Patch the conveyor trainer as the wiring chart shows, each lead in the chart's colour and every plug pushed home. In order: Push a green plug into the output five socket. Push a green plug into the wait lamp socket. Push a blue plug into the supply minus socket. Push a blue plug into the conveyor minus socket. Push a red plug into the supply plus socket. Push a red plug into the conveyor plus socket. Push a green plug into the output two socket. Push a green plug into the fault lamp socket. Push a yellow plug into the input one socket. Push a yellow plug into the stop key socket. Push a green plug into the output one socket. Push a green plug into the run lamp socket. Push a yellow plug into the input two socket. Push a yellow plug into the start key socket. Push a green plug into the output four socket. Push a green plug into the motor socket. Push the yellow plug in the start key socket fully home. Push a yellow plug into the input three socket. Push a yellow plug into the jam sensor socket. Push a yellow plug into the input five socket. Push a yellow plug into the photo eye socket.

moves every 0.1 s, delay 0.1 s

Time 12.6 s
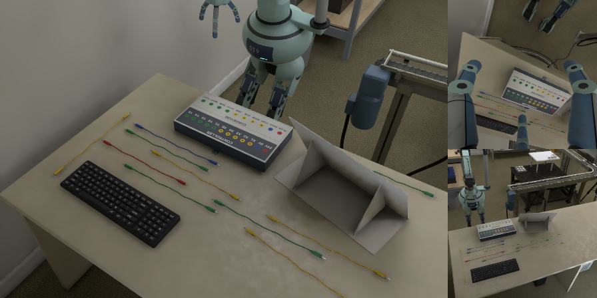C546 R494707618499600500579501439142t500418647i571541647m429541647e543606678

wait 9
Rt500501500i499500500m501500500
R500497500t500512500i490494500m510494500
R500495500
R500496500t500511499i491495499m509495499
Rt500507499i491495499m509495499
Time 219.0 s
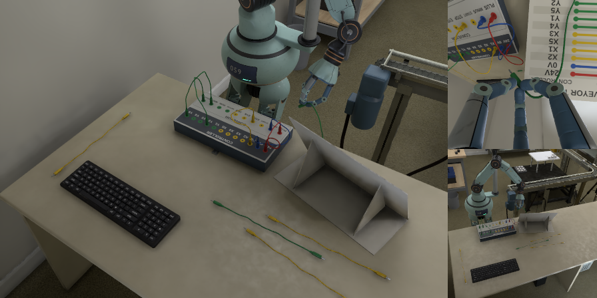C546 R565720513455583468527478406008t500480647i510499642m494498640e556609584

R489501504498511498500
R478501507495523497500
R473500509493528496500
R472500509493529497500
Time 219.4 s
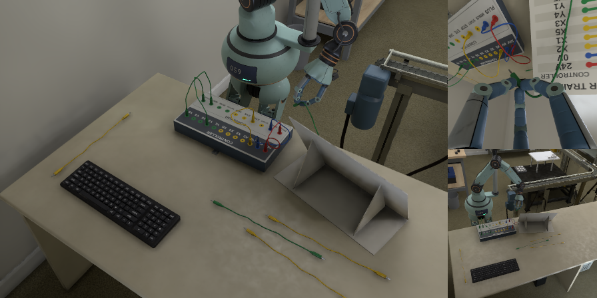C546 R559720515451583474505473404008t500480647i510499642m494498640e555609583

R473500509493528497500
R473500508493528498500
R473500508493528499500
R473500508493528499500
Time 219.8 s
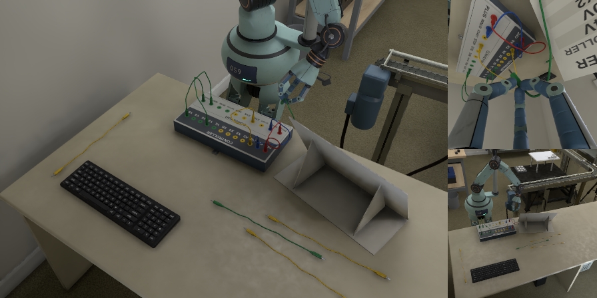C546 R545720520446583488460463416008t500480647i510499642m494498640e549609582

R473500508493528500500
R473500508493528501500
R473501508493528501500
R472501509493528501500
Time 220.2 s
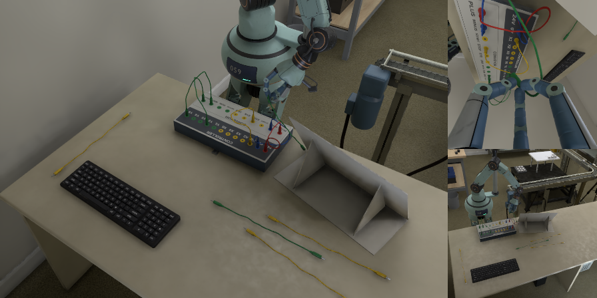C546 R533720524444583503430455445008t500480647i510499642m494498640e544609580

R472502508494528502500
R473504508494528503500
R473508508495528504500
R472511509496528505500
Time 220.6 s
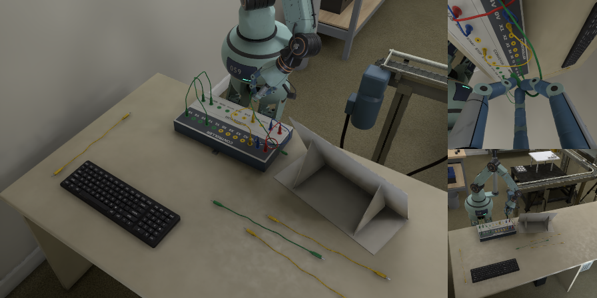C546 R523722528446582517417449478008t500480647i510499642m494498640e540610577

R472514509496528506500
R473517510497528507500
R474520510498527507500
R474525510499527508500
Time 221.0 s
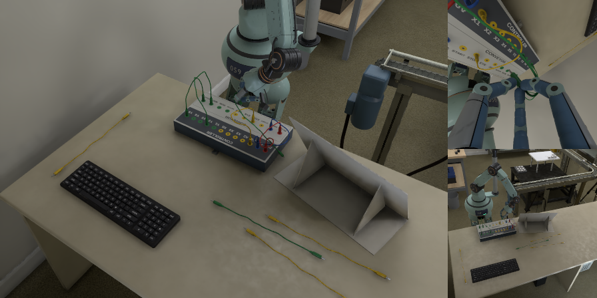C546 R509730533451578538422441521008t500480647i510499642m494498640e533618568

R476529509500527508500
R477533509500527509500
R477538511501527510500
R477540512502526510500
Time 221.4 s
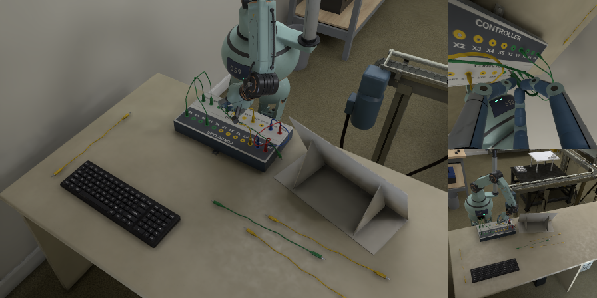C546 R500742537459573555442433546008t500480647i510499642m494498640e527628559

R479538511502521508500
R482533509502516506500
R486526508501510504500
R490518506
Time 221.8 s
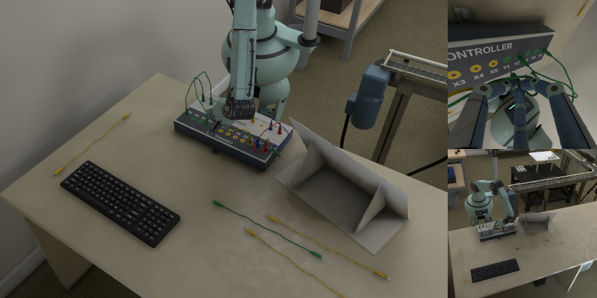C546 R492757542470567568465426557008t500480647i510499642m494498640e517644550

R495509503
hold
R500500500
hold
hold
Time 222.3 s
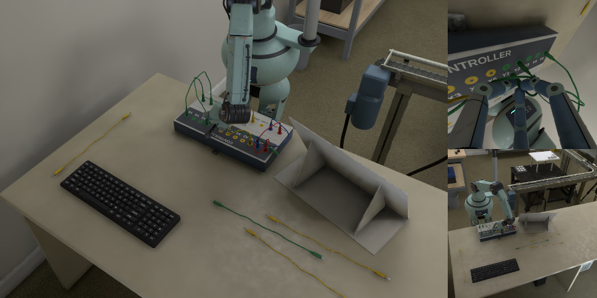C546 R490760543470567568466426558008t500480647i510499642m494498640e515648549

R500501500500500499500
R500502500500501498500
R499503501501501498500
R499503501501500497500
R499504500
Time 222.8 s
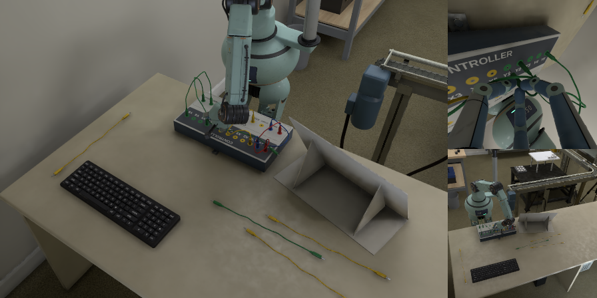C546 R490761543472567569465426558008t500480647i510499642m494498640e514649549

R500504500
R500503500
R500503500
R500503500
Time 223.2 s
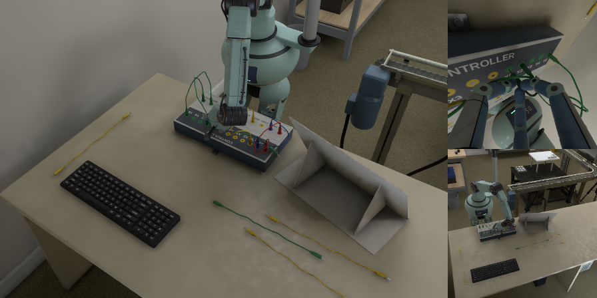C546 R490763543473567569464427558008t500480647i510499642m494498640e514650548

R500504500
R500504499
R501504499
R501505499
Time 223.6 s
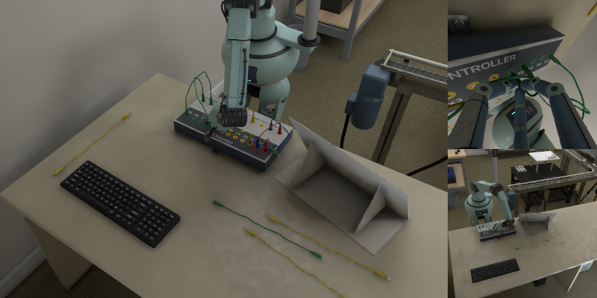C546 R490764543473567569464427557007t500481647i510499642m494498640e514651548

R500500500
hold
hold
hold
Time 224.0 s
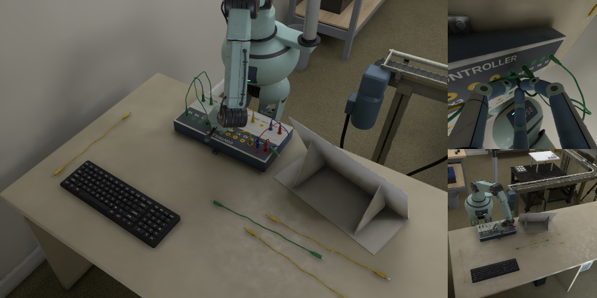C546 R490764543473567569464427558008t500480648i510499642m494498640e514651548

hold
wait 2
R500501500
R500503500
R501505500
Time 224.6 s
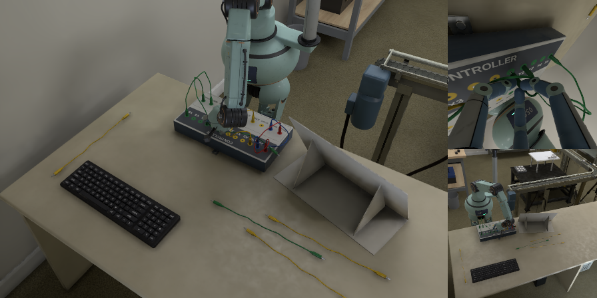C546 R490764543473567569464427558008t500480647i510499642m494498640e514651548

R501506500
R500507499
R500508499
R500508500
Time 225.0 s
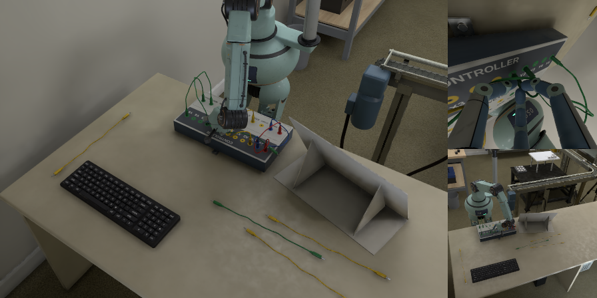C546 R490766543473567569464427557007t500482647i509501642m493500641e514652547

R500509500i485493490m517493487
R500507500
hold
Rm517492487
hold
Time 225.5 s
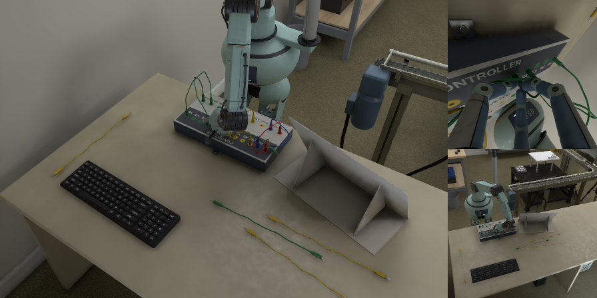C546 R490767543473567569464426557007t500482647i509502642m494501641e514654547

Rt500499499i492498496m510497494
R500504500t500497499i511510505m486511507
R500501500i512511506m483513508
R499499502t500497500i514512506m482514508
R499498501t500497501i511509504m493505503
R500498500m502499499
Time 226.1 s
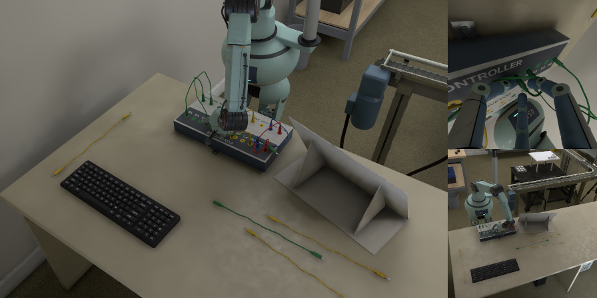C546 R490767543473567569464427558030t500479646i519512647m478514648e514653547

R500496499m505496498
R501493496i504502500
R502490493t500500501i503501500
R504485489t500501500i502501500
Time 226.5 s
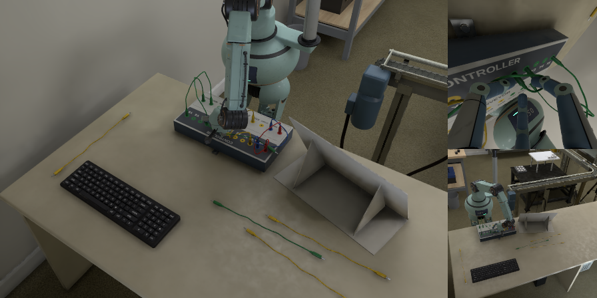C546 R490765542473568569464427558030t500478647i521514648m482511647e514652547

R506480485t500503499i498498499m503498499
R508476489499497500500t500501499i496497499m500499500
R509471496497493499500t500501500i495496499
R512464501495486497500m499501500
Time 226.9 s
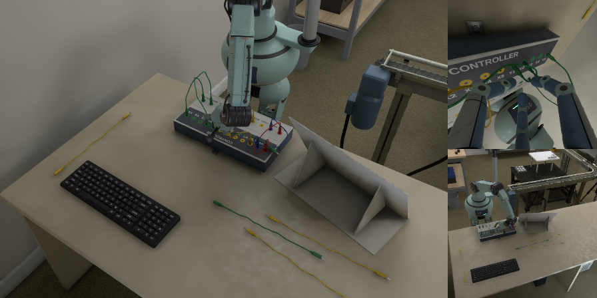C546 R493757537472568568463427558027t500480646i521513647m483510646e517648549

R515458503493479495500
R516457504492475493500
R515460504492474492500
R516465504492474491500
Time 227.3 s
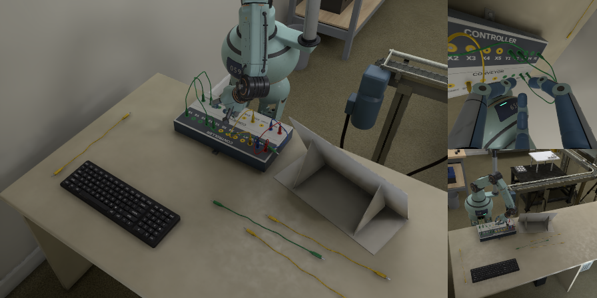C546 R499738538459578547439438549025t500480647i518510647m482510646e526621565

R518468505493474491500
R521473505495474490500
R523478505496474489500
R524482505497474489500
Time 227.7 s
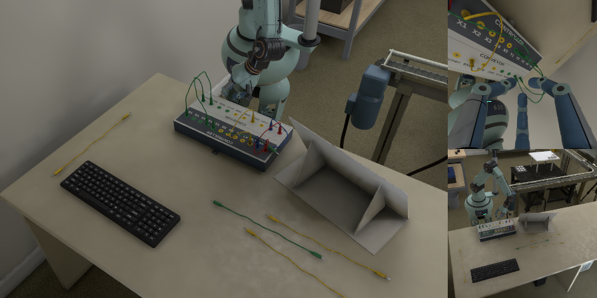C546 R508726539456587522416452525025t500480647i518510647m482510646e530605584

R524486505498475489500
R526490504499475488500
R526493505500474488500
R525495505501474488500
